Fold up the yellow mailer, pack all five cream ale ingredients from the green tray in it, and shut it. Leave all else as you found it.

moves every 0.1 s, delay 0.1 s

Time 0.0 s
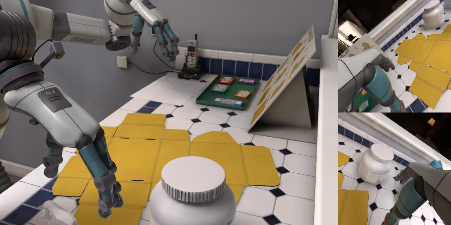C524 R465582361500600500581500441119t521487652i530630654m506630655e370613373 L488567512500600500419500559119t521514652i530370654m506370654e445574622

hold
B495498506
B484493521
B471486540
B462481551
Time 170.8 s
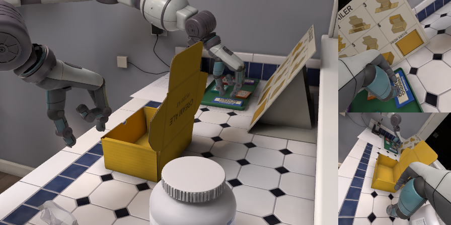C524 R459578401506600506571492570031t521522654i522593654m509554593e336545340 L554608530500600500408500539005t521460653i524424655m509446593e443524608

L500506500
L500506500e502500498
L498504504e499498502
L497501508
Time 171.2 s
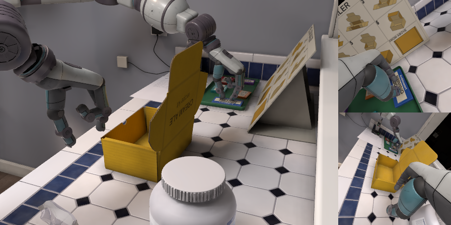C524 R459578400506600506571492570031t521522654i522593654m509554593e336546340 L554610530500600500408500539005t521460653i524424655m509446593e443524608

L496501511
L496501511
L495501511
L496500510
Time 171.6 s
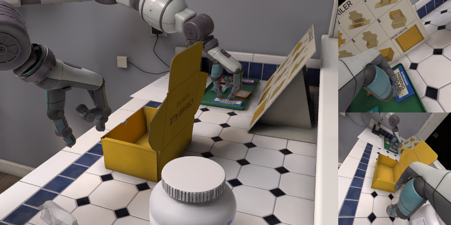C524 R459578401506600506571492570031t521522654i522593654m509554593e336546340 L552610534500600500408500539005t521460653i524424655m509446593e440524612

L497495507
L499489503
L500484500
L500484498
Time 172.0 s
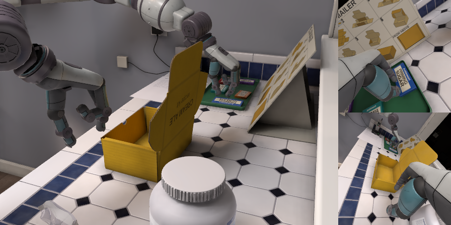C524 R459578401506600506571492570031t521522654i522593654m509554593e336545340 L551606536500600500408500539005t521460653i524424655m509446593e439523614

L500490499
hold
hold
hold
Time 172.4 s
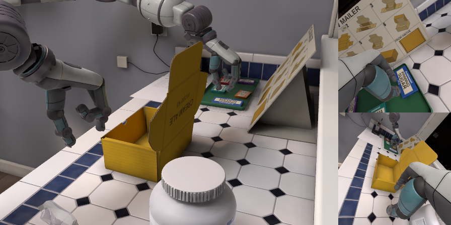C524 R459578400506600506571492570031t521522654i522593654m509554593e336546340 L551603536500600500408500539005t521460653i524424655m509446593e439523614

L505500486
L510500474e514497479
L508500478
hold
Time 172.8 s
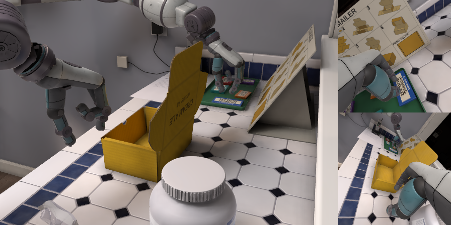C524 R459578400506600506571492570031t521522654i522593654m509554593e336545340 L554603529500600500408500539005t521460653i524424655m509446593e443522608

hold
hold
hold
hold
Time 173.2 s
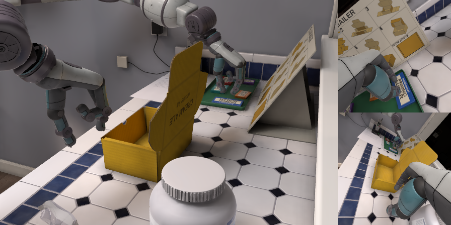C524 R459578401506600506571492570031t521522654i522593654m509554593e336545340 L554603529500600500408500539005t521460653i524424655m509446593e443522608

L501505499
L501508501
L500510502
L500509503
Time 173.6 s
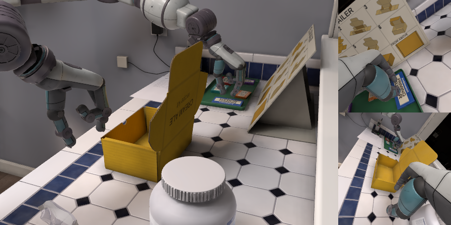C524 R459578400506600506571492570031t521522654i522593654m509554593e336545340 L554606529500600500408500539005t521460653i524424655m509446593e443523608

L500508501
L501506500
L500506499
L500506501
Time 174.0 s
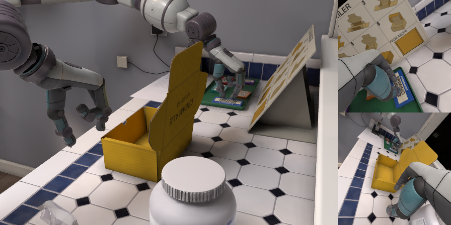C524 R459578400506600506571492570031t521522654i522593654m509554593e336545340 L554609529500600500408500539005t521460653i524424655m509446593e443524608

L498504504
L497502508
L495502511
L495502512
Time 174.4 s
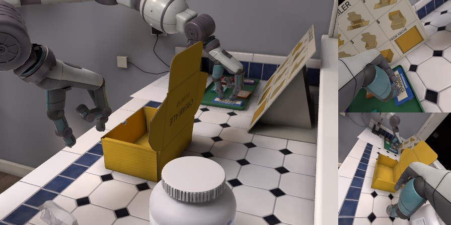C524 R459578400506600506571491570031t521522654i522593654m509554593e336545340 L553610532500600500408500539005t521460653i524424655m509446593e442525610

L496502512
L496501510
L498495507
L499489504e498493503
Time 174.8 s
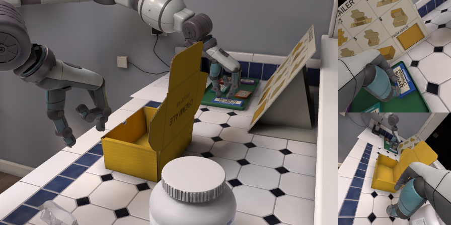C524 R459578401506600506571492570031t521522654i522593654m509554593e336546340 L552609536500600500408500539005t521460653i524424655m509446593e440525613

L500484501
L500484499
L500490499
hold
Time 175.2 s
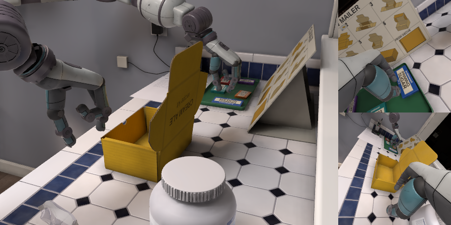C524 R459578400506600506571492570031t521522654i522593654m509554593e336545340 L552603536500600500408500539005t521460653i524424655m509446593e439522614

hold
hold
L505500486
L508500474
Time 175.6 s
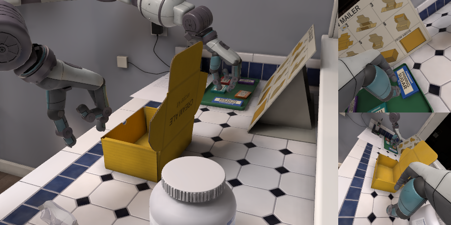C524 R459578401506600506571492570031t521522654i522593654m509554593e336545340 L552603535500600500408500539005t521460653i524424655m509446593e440522613

L507500478
L503501492
hold
hold
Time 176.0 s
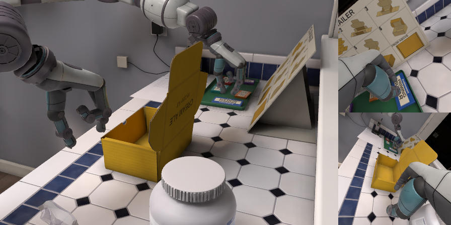C524 R459578400506600506571492570031t521522654i522593654m509554593e336545340 L554604529500600500408500539005t521460653i524424655m509446593e443522608

hold
hold
L500505499
L500508500
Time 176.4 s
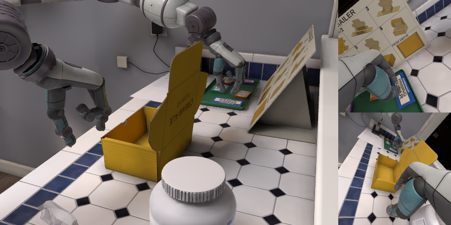C524 R459578400506600506571492570031t521522654i522593654m509554593e336545340 L554604529500600500408500539005t521460653i524424655m509446593e443523609

L501510502
L501508502
L500508502
L500507500
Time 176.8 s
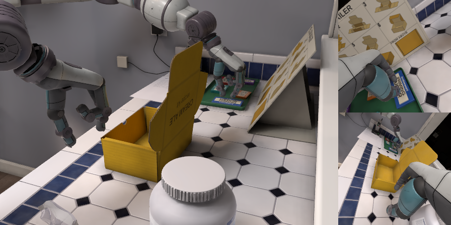C524 R459578401506600506571492570031t521522654i522593654m509554593e336545340 L554608530500600500408500539005t521460653i524424655m509446593e443524608

L500506500e502500498
L500505501e501498499
L498504505
L496502508
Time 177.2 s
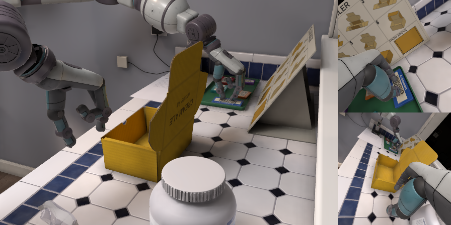C524 R459578400506600506571491570031t521522654i522593654m509554593e336546340 L554610530500600500408500539005t521460653i524424655m509446593e443524608

L495502511
L496502512
L496502512
L496501510
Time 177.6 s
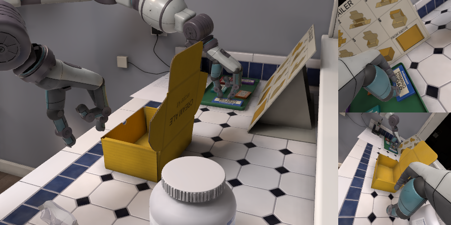C524 R459578401506600506571491570031t521522654i522593654m509554593e336546340 L552610535500600500408500539005t521460653i524424655m509446593e441524612

L497495506
L499489503
L501484501
L500485500
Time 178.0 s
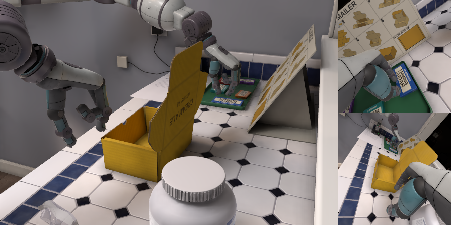C524 R459578401506600506571492570031t521522654i522593654m509554593e336546340 L552606536500600500408500539005t521460653i524424655m509446593e439523614

L500491500
hold
L500500499
hold
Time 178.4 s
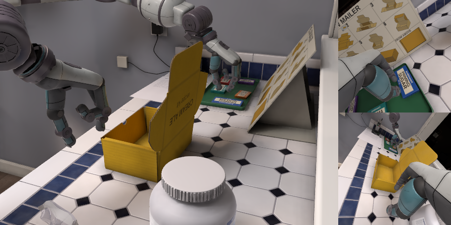C524 R459578401506600506571492570031t521522654i522593654m509554593e336546340 L552604536500600500408500539005t521460653i524424655m509446593e439523614

L501500497
L505500486
L508500476e513497481
L506501481
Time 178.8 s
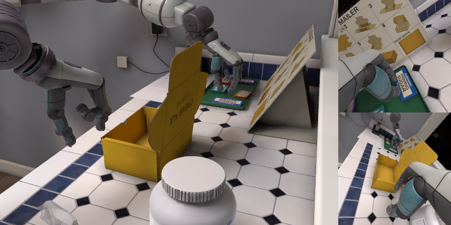C524 R459578401506600506571492570031t521522654i522593654m509554593e336546340 L553604531500600500408500539005t521460653i524424655m509446593e442522610

L503500492
hold
hold
hold
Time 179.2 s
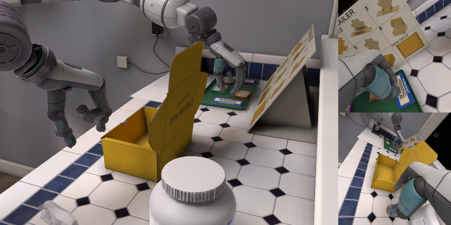C524 R459578401506600506571492570031t521522654i522593654m509554593e336546340 L554604529500600500408500539005t521460653i524424655m509446593e443522609

hold
L500504500
L501508501
L501510502
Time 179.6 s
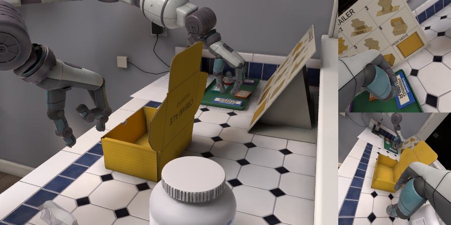C524 R459578400506600506571492570031t521522654i522593654m509554593e336546340 L554605529500600500408500539005t521460653i524424655m509446593e443523608

L500510502
L500508501
L500506500
L500506500
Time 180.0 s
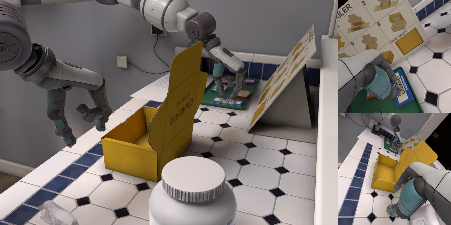C524 R459578401506600506571492570031t521522654i522593654m509554593e336546340 L554609530500600500408500539005t521460653i524424655m509446593e443524608

L500506501
L498504504
L496502508
L495502511
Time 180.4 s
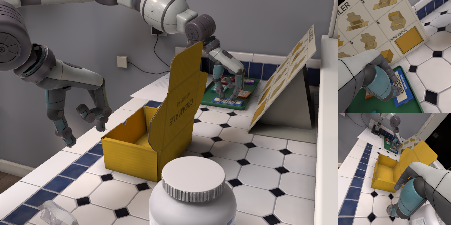C524 R459578400506600506571491570031t521522654i522593654m509554593e336546340 L553610531500600500408500539005t521460653i524424655m509446593e442525609

L496502512
L496502511
L496501510
L497495507
